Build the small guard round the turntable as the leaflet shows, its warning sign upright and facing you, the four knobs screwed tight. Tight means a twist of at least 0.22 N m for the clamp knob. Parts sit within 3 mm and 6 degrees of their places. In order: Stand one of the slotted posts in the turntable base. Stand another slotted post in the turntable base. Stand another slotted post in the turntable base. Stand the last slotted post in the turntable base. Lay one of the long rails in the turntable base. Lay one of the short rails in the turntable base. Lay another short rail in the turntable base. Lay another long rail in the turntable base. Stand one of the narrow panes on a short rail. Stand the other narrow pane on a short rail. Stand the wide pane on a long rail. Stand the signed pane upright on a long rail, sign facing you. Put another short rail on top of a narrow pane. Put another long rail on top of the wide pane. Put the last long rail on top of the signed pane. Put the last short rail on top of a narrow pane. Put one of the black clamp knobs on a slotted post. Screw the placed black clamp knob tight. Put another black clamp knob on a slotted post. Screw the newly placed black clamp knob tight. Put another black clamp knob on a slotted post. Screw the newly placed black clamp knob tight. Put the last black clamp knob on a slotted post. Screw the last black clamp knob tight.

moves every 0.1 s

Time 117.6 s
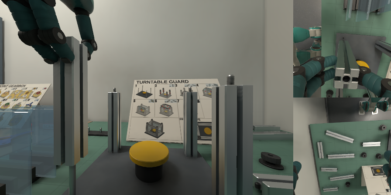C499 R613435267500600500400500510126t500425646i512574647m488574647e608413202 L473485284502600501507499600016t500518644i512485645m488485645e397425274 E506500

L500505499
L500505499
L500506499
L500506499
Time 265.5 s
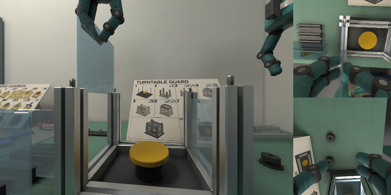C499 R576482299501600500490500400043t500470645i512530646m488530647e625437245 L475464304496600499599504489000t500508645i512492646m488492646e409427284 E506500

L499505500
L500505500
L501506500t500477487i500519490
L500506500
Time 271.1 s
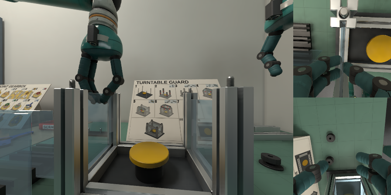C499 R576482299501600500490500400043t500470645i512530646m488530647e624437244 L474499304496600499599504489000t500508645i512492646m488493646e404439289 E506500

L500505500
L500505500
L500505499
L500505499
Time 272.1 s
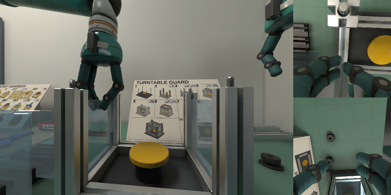C499 R576482299501600500490500400043t500470645i512530646m488530647e624437244 L475502304496600499599504489000t500508645i512492646m488493646e404441290 E506500

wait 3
Lt500486494i500512495m500515493
Lt500498499i500502499m500503499
Lt500501500i500499500m500499500
Lt500502500i500498500m500498500
Lt500503500i500497500m500497500
hold
hold
Lt500502500m500498500
hold
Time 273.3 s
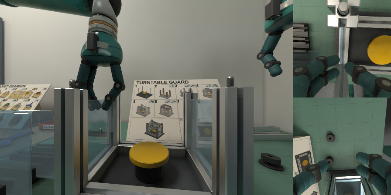C499 R576482299501600500490500400043t500470645i512530646m488530647e624437244 L475502304496600499599504489007t500513646i512488647m488489647e404441290 E506500

Li500499500
hold
hold
L500498501
L500494501
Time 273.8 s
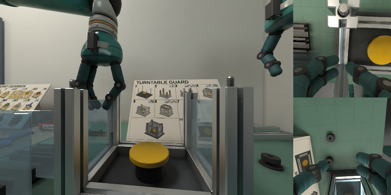C499 R576482299501600500490500400043t500470645i512530646m488530647e624437244 L475502304496600499599504489010t500514646i512487647m488487647e404441290 E506500

L500490501
L499485501
L499479501
L500474501
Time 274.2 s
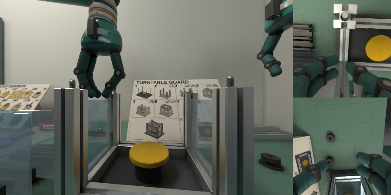C499 R576482299501600500490500400043t500470645i512530646m488530647e624437244 L474494305496600499599504489010t500514646i512487647m488487647e404439289 E506500

L499473500500499500500
L496477499500496500500
L493483499500492500500
L489491499500488499500
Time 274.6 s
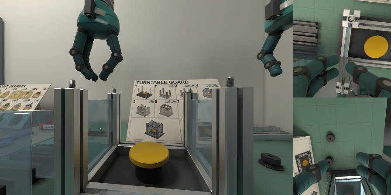C499 R576482299501600500490500400043t500470645i512530646m488530647e624437244 L472485305496600499600504498010t500514646i512487647m488487647e403435286 E506500

L487498499500485499500e488497490
L486501499500483500500
L485500499500483500500
L485499499500484499500
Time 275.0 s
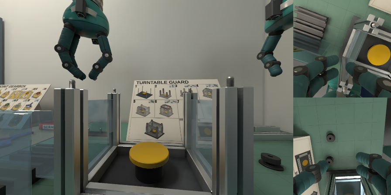C499 R576483299501600500490500400043t500470645i512530646m488530647e624437244 L466485304498600499597503523010t500514646i512487647m488487647e397435282 E506500

L485499498501484499500
L485500498501483500500
L486500499500483500500
L486501499500484500500
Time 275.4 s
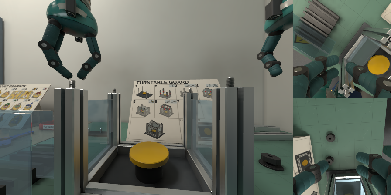C499 R576483299501600500490500400043t500470645i512530646m488530647e624437244 L459485304499600499589501547010t500514646i512487647m488487647e392436278 E506500

L485501499500484499500
L485500500500483499500
L485500499500483500500
L485500499500484500500e489500487
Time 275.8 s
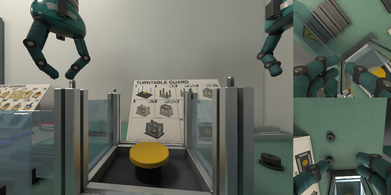C500 R575486299501600500490500400043t500470645i512530646m488530647e623441244 L451489303500600499574501567010t500514646i512487647m488487647e385441273 E506500

L483501499500484500500
L482502499500483500500
L481503499500483500500
L480503499500484500500
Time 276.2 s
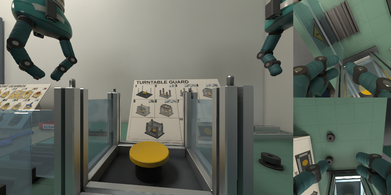C499 R576482299501600500490500400043t500470645i512530646m488530647e624437244 L445486303501600499555500584010t500514646i512487647m488487647e381438267 E506500

L480503499500484501500
L481503499500483501500
L481503499500483500500
L481503499500484500500
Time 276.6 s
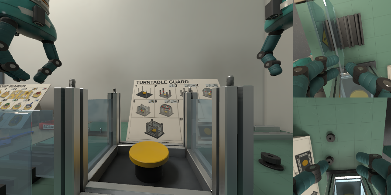C499 R576482299501600500490500400043t500470645i512530646m488530647e624437244 L436487302501600499532500595010t500514646i512487647m488487647e376441261 E506500

L481504498500484500500
L482505498500485500500
L485508499500488500500
L491515500500492501500
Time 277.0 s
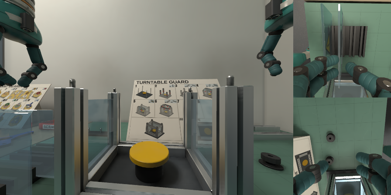C499 R576482299501600500490500400043t500470645i512530646m488530647e625437244 L429490302501600500512500599010t500514646i512487647m488487647e372444255 E506500

L496520500500496501500
L499520500
L500518499
L500514499
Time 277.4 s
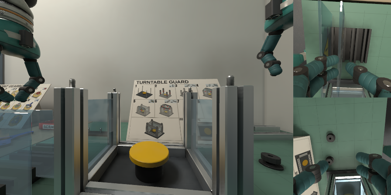C499 R576482299501600500490500400043t500470645i512530646m488530647e624437244 L429499301500600500510500600010t500514646i512487647m488487647e371446255 E506500

L500509500
hold
L501501500
hold
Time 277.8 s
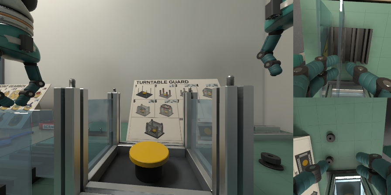C499 R576482299501600500490500400043t500470645i512530646m488530647e624437244 L429500301500600500510500600010t500514646i512487647m488487647e371446255 E506500

L500500500
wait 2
L500501500
L500502499
L501503499
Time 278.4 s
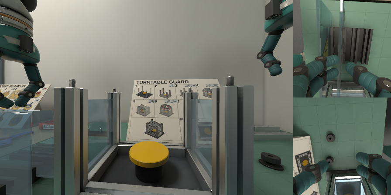C499 R576482299501600500490500400043t500470645i512530646m488530647e624437244 L429501301500600500510500600010t500514646i512487647m488487647e371446254 E506500

L501504499
L501505498
L500505498500499500500
L500504498
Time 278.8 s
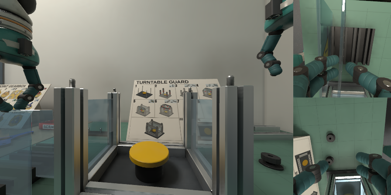C499 R576482299501600500490500400043t500470645i512530646m488530647e624437244 L429503301500600500509500600010t500514646i512487647m488487647e370446254 E506500

L500504499
L500504499
L500504500
L500504501
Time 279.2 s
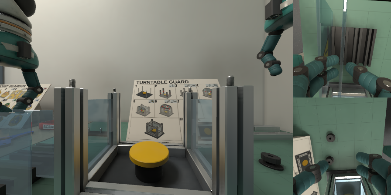C499 R576482299501600500490500400043t500470645i512530646m488530647e624437244 L429504300500600500509500600010t500514646i512487647m488487647e370447254 E506500

L500504501
L500503502
L500503503
L500504502
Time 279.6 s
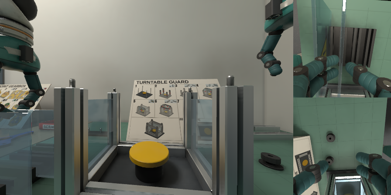C499 R576482299501600500490500400043t500470645i512530646m488530647e624437244 L429506301500600500509500600010t500514646i512487647m488487647e370447255 E506500

L500504501
L500503500
hold
hold
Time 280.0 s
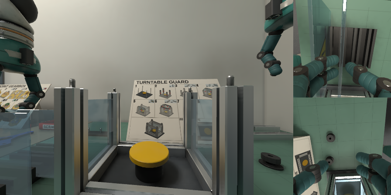C499 R576482299501600500490500400043t500470645i512530646m488530647e624437244 L429507301500600500509500600010t500514646i512487647m488487647e371447255 E506500

Lt500497500i500502500m500503500
Lt500494500i500505500m500505500
Lm500505500
Lt500494500i500505500m500505500
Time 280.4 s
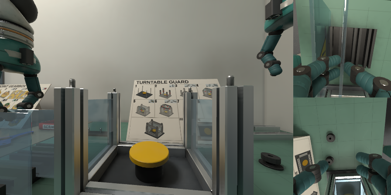C499 R576482299501600500490500400043t500470645i512530646m488530647e624437244 L429507301500600500509500600003t500510646i512490647m488490647e371447255 E506500

Lt500497498i500502499m500502499
Lt500487493i500509495m500510495
Lt500478487i500516491m500517491
Lt500474484i500520490m500520489
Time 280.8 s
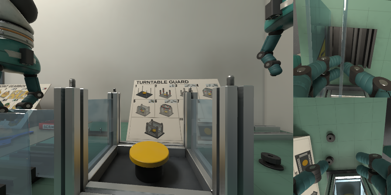C499 R576482299501600500490500400043t500470645i512530646m488530647e624437244 L429507301500600500509500600000t500508645i512492646m488492646e370447255 E506500

Lt500475485i500519491m500520490
L500496500
L500492500
L500488500
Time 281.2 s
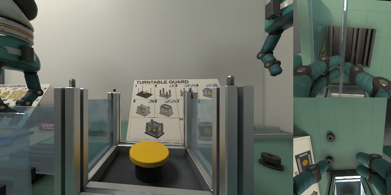C499 R576482299501600500490500400043t500470645i512530646m488530647e624437244 L429505301500600500509500600000t500508645i512492646m488492646e371447255 E506500

L500484499e501494498
L500479500
L500475500
L500471500
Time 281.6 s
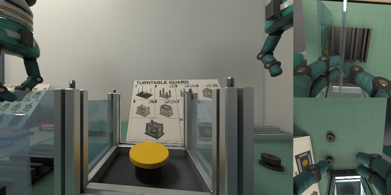C499 R576483299501600500490500400043t500470645i512530646m488530647e624437244 L429496301500600500509500600000t500508645i512492646m488492646e371445254 E506500

L501466500
L501464500
L501463501
L501462501
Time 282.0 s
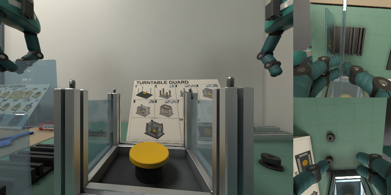C499 R576483299501600500490500400043t500470645i512530646m488530647e624437244 L429480301500600500509500600000t500508645i512492646m488492646e373442256 E506500

L501463502
L504465504499500500500e511486509
L509467506e515483513
L515469508498500501500e519483517
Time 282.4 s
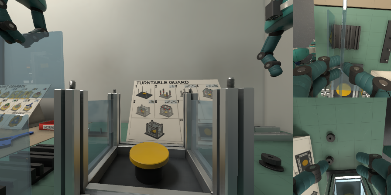C500 R571487302501600500490500401043t500470645i512530646m488530647e619442247 L427469306500600499509501600000t500508645i512492646m488492646e372441263 E506500

L520471510
L524476510498500500500
L527481509
L530490507
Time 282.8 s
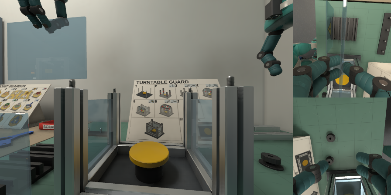C499 R576482299501600500490500400043t500470645i512530646m488530647e624437244 L443455307500600496509504599000t500508645i512492646m488492646e388430269 E506500

L534496506
L536499507
L536499509500500500500e526489515
L536500509e528489514
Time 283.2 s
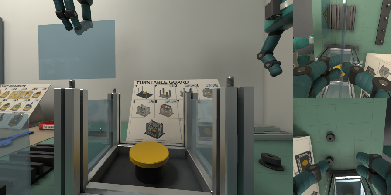C499 R576482299501600500490500400043t500470645i512530646m488530647e624437244 L459455311500600496509504599000t500508645i512492646m488492646e399425276 E506500

L537500508
L536500508
L536498507
L536498507
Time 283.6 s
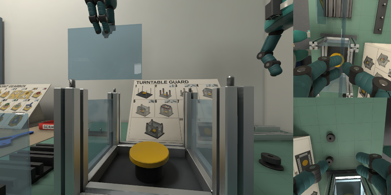C499 R576482299501600500490500400043t500470645i512530646m488530647e624437244 L475454314500600496509504599000t500508645i512492646m488492646e412422282 E506500

L536499507
L536500507
L536500508
L536500508t500477486i500519490
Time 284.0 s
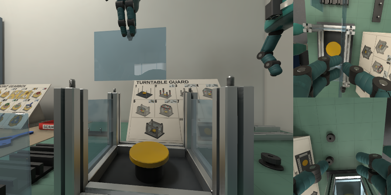C499 R576482299501600500490500400043t500470645i512530646m488530647e624437244 L491454317500600496509504599000t500508645i512492646m488492646e426421287 E506500

L535500507e535497504
L531501506e531498502
L525502505e525500502
L516506503
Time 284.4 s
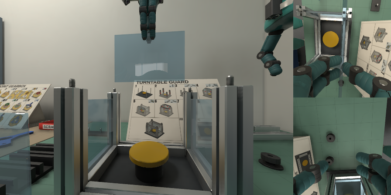C499 R576482299501600500490500400043t500470645i512530646m488530647e624437245 L502455320500600496509504599000t500508645i512492646m488492646e440420288 E506500

L508511502
L502512501
L500509500
L499505500
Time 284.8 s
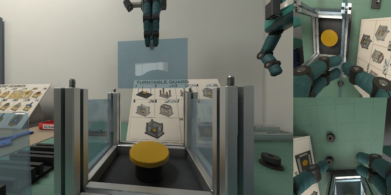C500 R575486299501600500490500400043t500470645i512530646m488530647e623441244 L503463320500600496509504599000t500508645i512492646m488492646e439425290 E506500

hold
hold
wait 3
L499500500499501500500
L499500501
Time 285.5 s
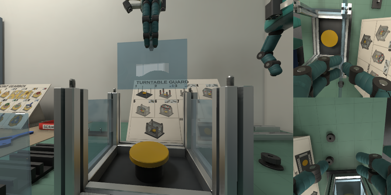C499 R576482299501600500490500400043t500470645i512530646m488530647e624437244 L504460320500600495510505599000t500508645i512492646m488492646e440422290 E506500

L499501501
L499502501499500501500
L500503500
L501504500
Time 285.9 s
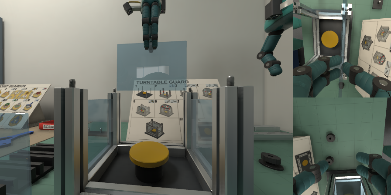C499 R576482299501600500490500400043t500470645i512530646m488530647e624437244 L504461320499600494510506599000t500508645i512492646m488492646e441423290 E506500

L500505500
L499505500
L499505500
L500505500
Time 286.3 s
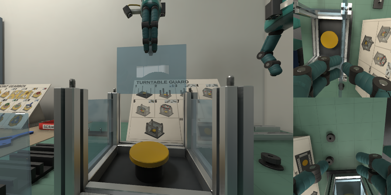C499 R576482299501600500490500400043t500470645i512530646m488530647e624437244 L504464321499600494510506599000t500508645i512492646m488492646e440424291 E506500

L500505500
L500506500
L500506500
L500505500
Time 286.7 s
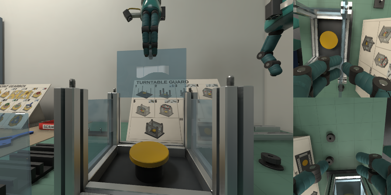C499 R576482299501600500490500400043t500470645i512530646m488530647e624437244 L504467321499600494510506599000t500508645i512492646m488492646e439425292 E506500

L500505500
L500505500
L500505500
L500505500
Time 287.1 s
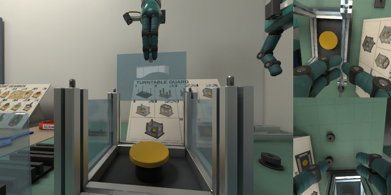C499 R576482299501600500490500400043t500470645i512530646m488530647e624437244 L504469321499600494510506599000t500508645i512492646m488492646e438426292 E506500

L500505500
L500505500
L500505500
L500505500
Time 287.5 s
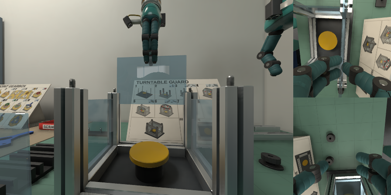C499 R576482299501600500490500400043t500470645i512530646m488530647e624437244 L504471321499600494510506599000t500508645i512492646m488492646e438426293 E506500

L500505500
L500505500
L500505500
L500505499
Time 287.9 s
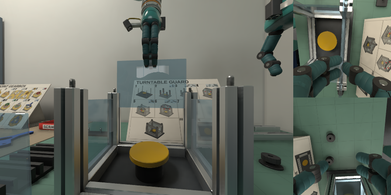C499 R576482299501600500490500400043t500470645i512530646m488530647e624437244 L504474321499600494510506599000t500508645i512492646m488492646e437427293 E506500

L500505499
L500504500
L500505500
L500505499
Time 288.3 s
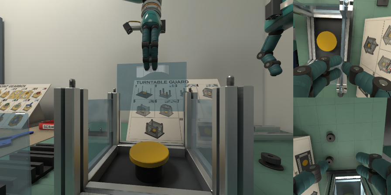C499 R576482299501600500490500400043t500470645i512530646m488530647e624437244 L504476321499600494510506599000t500508645i512492646m488492646e437428294 E506500

L500505499
L500505500
L500506501t500478487m500521489
L500505500
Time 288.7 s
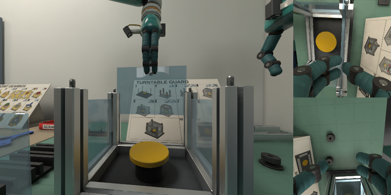C499 R576482299501600500490500400043t500470645i512530646m488530647e624437244 L504479321499600494510506599000t500508645i512492646m488492646e436429294 E506500

L500505500
L500505500
L500505500
L500504500
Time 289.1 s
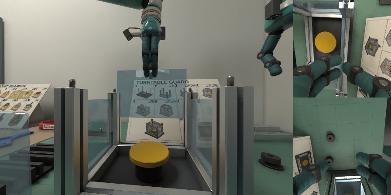C499 R576482299501600500490500400043t500470645i512530646m488530647e624437244 L504481321499600494510506599000t500508645i512492646m488492646e436430295 E506500

L500505500
L500505500
L499505499
L500505499
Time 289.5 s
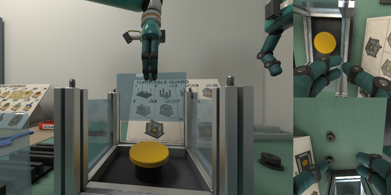C499 R576482299501600500490500400043t500470645i512530646m488530647e624437244 L503484320499600494510506599000t500508645i512492646m488492646e435431295 E506500

L500506500
L501506500
L500505500
L500505500
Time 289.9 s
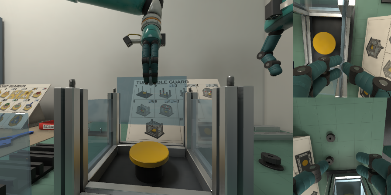C499 R576482299501600500490500400043t500470645i512530646m488530647e624437244 L504486320499600494510506599000t500508645i512492646m488492646e435432296 E506500

L500505501
L500505500
L500505500
L500505500
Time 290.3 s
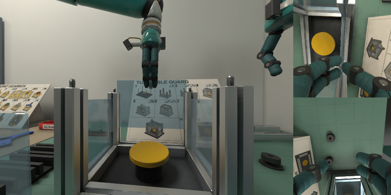C499 R576482299501600500490500400043t500470645i512530646m488530647e624437244 L504489321499600494510506599000t500508645i512492646m488492646e435433296 E506500

L500505500
L500505500
L500505500
L500505499e499499499
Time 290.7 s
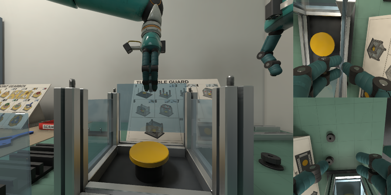C499 R576482299501600500490500400043t500470645i512530646m488530647e624437244 L504491321499600494510506599000t500508645i512492646m488492646e435434297 E506500

L500505499e499499499
L500504500e499501500
L500504500e499501501
L499505500
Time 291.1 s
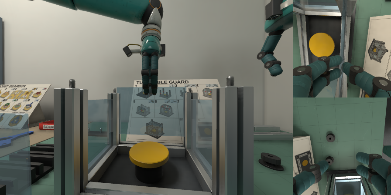C499 R576482299501600500490500400043t500470645i512530646m488530647e624437244 L504493320499600494510506599000t500508645i512492646m488492646e434435297 E506500

L500505500
L500508500
L500504500
L500505500
